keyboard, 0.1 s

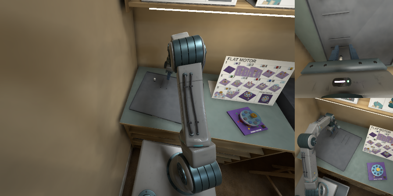R 161 570 627, 1 100 0, -31 0 -95, 32. Base. Camera 683, 0 80 60, 100 0 0

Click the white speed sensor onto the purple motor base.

> a21 f5 w14 q2
